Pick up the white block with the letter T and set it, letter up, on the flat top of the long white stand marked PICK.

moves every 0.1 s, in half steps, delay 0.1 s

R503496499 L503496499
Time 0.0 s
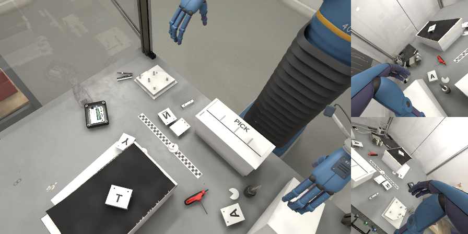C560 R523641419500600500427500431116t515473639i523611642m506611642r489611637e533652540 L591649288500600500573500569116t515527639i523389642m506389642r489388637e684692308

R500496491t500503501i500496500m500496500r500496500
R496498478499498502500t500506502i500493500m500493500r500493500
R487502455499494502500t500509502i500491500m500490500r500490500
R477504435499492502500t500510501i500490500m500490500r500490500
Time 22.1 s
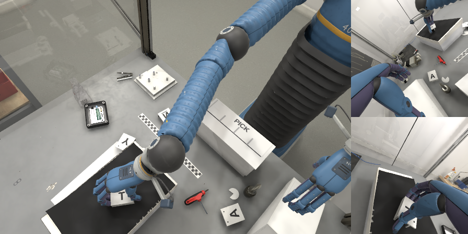C560 R472673282490598482401488490069t515499643i523582642m506584642r490585638e558639405 L591649287500600500573500569116t515527639i523389642m506389642r489388637e683691308

R515446514
R520458517e487492512
R519478516
R510488512
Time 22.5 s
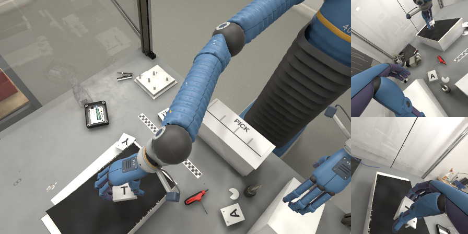C560 R475664284489598482401488491068t515500643i523583642m506584642r490585638e555638409 L591649288500600500573500569116t515527639i523389642m506389642r489388637e683691308

hold
hold
R501496503
R503496504
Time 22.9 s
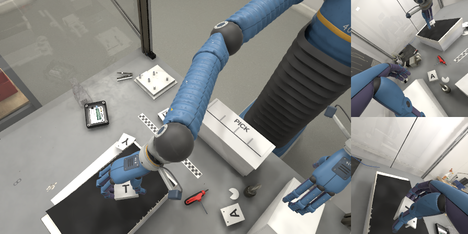C560 R475664285490598482401488490068t515500643i523583642m506584642r490585638e553638410 L591649287500600500573500569116t515527639i523389642m506389642r489388637e684691308

R514494512500498500500
R527494523500496500500
R545496534501490498500
R563498543499486497500
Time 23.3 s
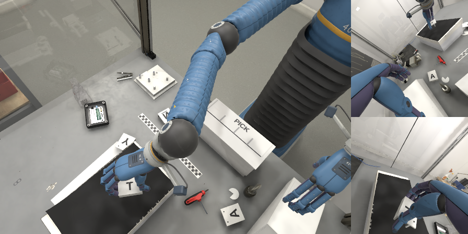C560 R479664287490598482401488488068t515500643i523583642m506584642r490585638e551641414 L591649288500600500573500569116t515527639i523389642m506389642r489388637e683691308

R579498556498484499500
R590498561500482500500e466560575
R594496563501480498500
R595496564501480498500t499506501
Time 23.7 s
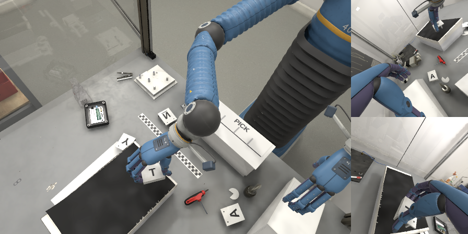C560 R496664298492598480404487477068t515500643i523583642m506584642r490585638e543654429 L591649288500600500573500569116t515527639i523389642m506389642r489388637e684691308

R594498566501482498500e482542563
R594498566502482496500
R594498566502480496500
R597500565501480498500e491534554
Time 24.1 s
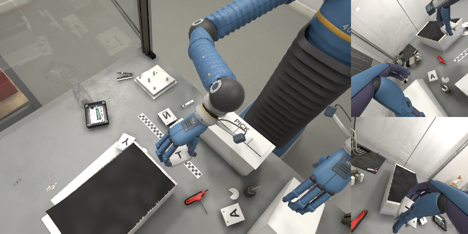C560 R515664311495598479407487465069t514499643i523583642m506584642r490585638e539663444 L591648288500600500573500569116t515527639i523389642m506389642r489388637e683691308

R596498567503482499500
R596496567503482499500
R595498564501480498500e495526545
R595498564501480498500
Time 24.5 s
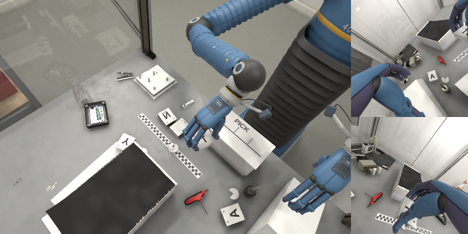C560 R535664325497598479413487453068t514499643i523583642m506584642r490585638e537670456 L591649288500600500573500569116t515527639i523389642m506389642r489388637e683691308

R595500564502484496500
R594506561501488498500e503522530
R586524552503492499500
R570540542503494499500
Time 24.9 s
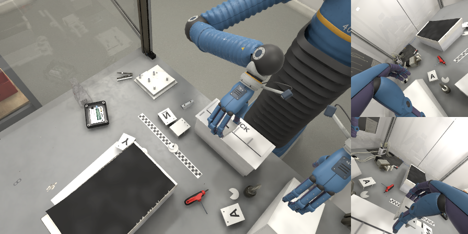C560 R554665337499598478418487444068t514500643i523583642m506584642r490585638e536674464 L591648288500600500573500569116t515527639i523389642m506389642r489388637e683691308

R545550530
R523546516
R511534505
R505524503t501505501i500497500m500498500
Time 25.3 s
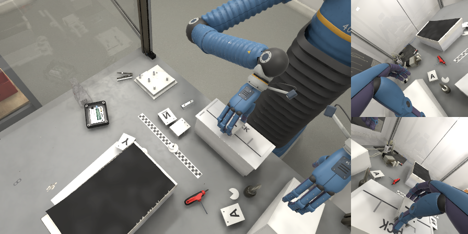C560 R562675342500598479419488442068t514500643i523583642m506584642r490585638e538681469 L591649288500600500573500569116t515527639i523389642m506389642r489388637e683691308

R504512502t500502500i500499500m500499500r500499500
Rt500499500i500501500m500501500r500501500
R503498499
Rt500499500i500501500m500501500r500501500
Rt500499500i500501500m500501500r500502500
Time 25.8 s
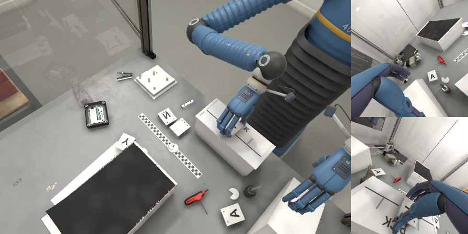C560 R563678342501598480419488442071t515498642i523584642m506585642r490586638e539683471 L591648288500600500573500569116t515527639i523389642m506389642r489388637e683691308

Rt500497500i500503500m500503500r500503500
Rt500493499i500507500m500506500r500506500
Ri500507500m500507500r500506500
hold
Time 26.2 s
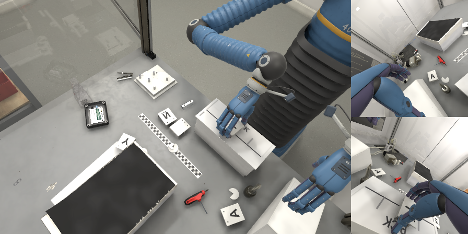C560 R563678342501598480419488442082t515493642i523589643m506590642r490591638e539683471 L591649288500600500573500569116t515527639i523389642m506389642r489388637e683691308

R503496499
R504496497
hold
hold
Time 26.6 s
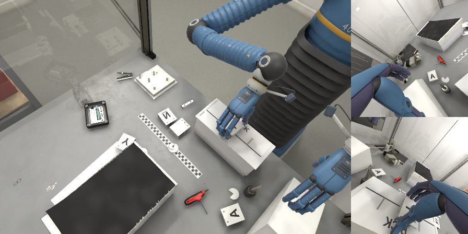C560 R563678342501598480419488442087t515490641i523592642m506593642r490593638e539683470 L591649288500600500573500569116t515527639i523389642m506389642r489388637e683691308

hold
R502488501
R502478501e496488496
R502464501
R501452503
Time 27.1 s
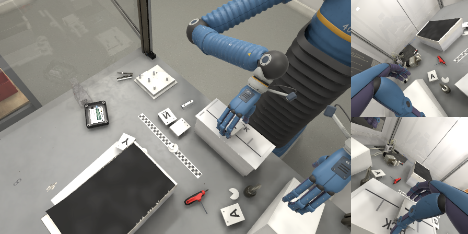C560 R563676342500598479419488442087t515490641i523592642m506593642r490593638e539682469 L591648288500600500573500569116t515527639i523389642m506389642r489388637e683691308

R505440503
R509428505
R512428508e489468477
R514436512
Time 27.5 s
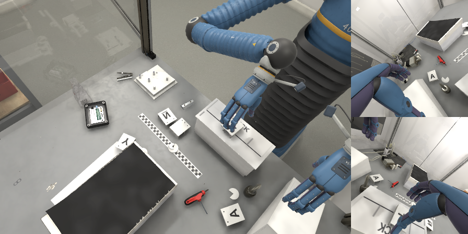C560 R564663342501598479419488442087t515490641i523592642m506593642r490593638e537677465 L591649288500600500573500569116t515527639i523389642m506389642r489388637e684691308

R513452509
R510464507
R507480504
hold
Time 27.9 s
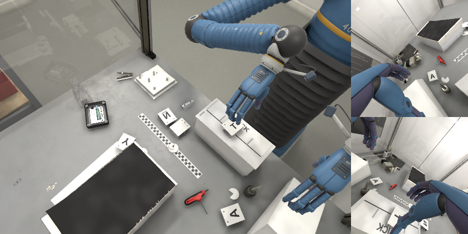C560 R566655344500598479419488442087t515490641i523592642m506593642r490593638e536672462 L591649288500600500573500569116t515527639i523389642m506389642r489388637e683691308

hold
hold
hold
hold
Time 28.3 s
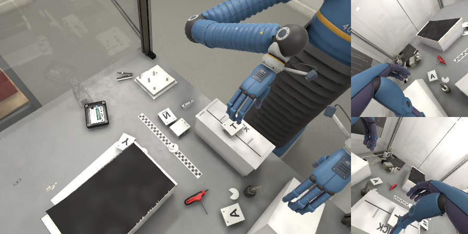C560 R566654344501598480419488442087t515490641i523592642m506593642r490593638e536671461 L591649288500600500573500569116t515527639i523389642m506389642r489388637e683691308

hold
hold
hold
hold
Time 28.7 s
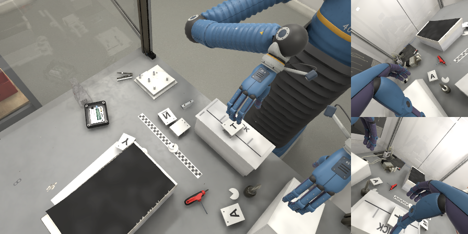C560 R566654344501598480419488442087t515490641i523592642m506593642r490593638e536671461 L591649288500600500573500569116t515527639i523389642m506389642r489388637e683691308

done
